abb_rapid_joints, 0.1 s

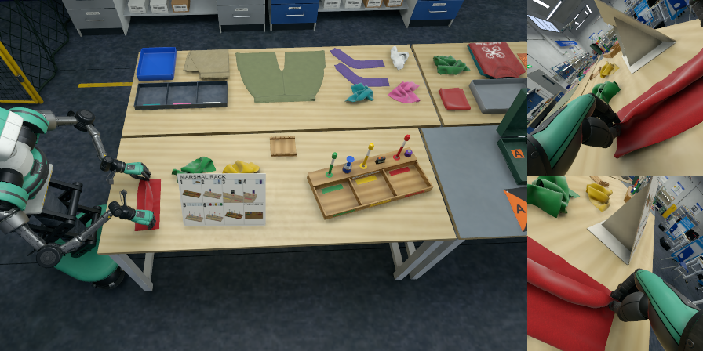R joints 41 39 -42 98 28 -70 39, 571 -188 34, 0 0 -100, 100 1 0, 0, tips 14 45 123, 21 52 126, 3 46 125, -12 47 122, -28 49 110. L joints 48 38 -71 110 -1 -71 76, 529 75 30, 30 0 -95, -95 -1 -30, 0, tips 14 -44 122, 19 -56 126, 3 -52 124, -12 -49 122, -28 -50 109. Torso joints 259. Base. Camera 1069 -1027 1725, 5 53 -84, 100 -9 0
T_ROB_R: MoveAbsJ [40.8,38.6,-41.9,98.2,27.9,-70.4,39.4], vmax, fine, tool0;
T_ROB_R: g_MoveTo 0.0;
T_ROB_R: Set_thumb [14.2,44.9,123.0];
T_ROB_R: Set_index [21.3,51.6,126.1];
T_ROB_R: Set_middle [3.0,45.9,125.0];
T_ROB_R: Set_ring [-12.3,47.4,121.9];
T_ROB_R: Set_little [-27.5,49.1,109.6];
T_ROB_L: MoveAbsJ [48.4,37.8,-71.0,110.3,-0.8,-71.4,75.7], vmax, fine, tool0;
T_ROB_L: g_MoveTo 0.0;
T_ROB_L: Set_thumb [14.4,-44.3,122.3];
T_ROB_L: Set_index [19.5,-56.5,125.9];
T_ROB_L: Set_middle [3.0,-52.1,124.2];
T_ROB_L: Set_ring [-12.3,-48.6,121.9];
T_ROB_L: Set_little [-27.6,-50.3,108.9];
Set_torso [259.1];
Set_base [0.0,0.0,0.0];

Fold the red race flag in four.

T_ROB_R: MoveAbsJ [41.3,38.5,-43.2,96.8,27.7,-69.0,39.9], vmax, fine, tool0;
T_ROB_R: Set_thumb [20.0,77.3,104.1];
T_ROB_R: Set_index [18.8,27.8,114.4];
T_ROB_R: Set_middle [4.9,36.6,119.0];
T_ROB_R: Set_ring [-12.3,47.6,121.9];
T_ROB_R: Set_little [-27.4,49.1,109.6];
T_ROB_L: MoveAbsJ [49.5,36.9,-70.1,108.5,4.8,-71.9,72.9], vmax, fine, tool0;
T_ROB_L: Set_thumb [20.1,-74.5,104.9];
T_ROB_L: Set_index [19.5,-34.1,115.8];
T_ROB_L: Set_middle [4.3,-44.8,120.4];
T_ROB_L: Set_ring [-12.3,-49.0,121.9];
T_ROB_L: Set_little [-27.5,-50.7,108.9];
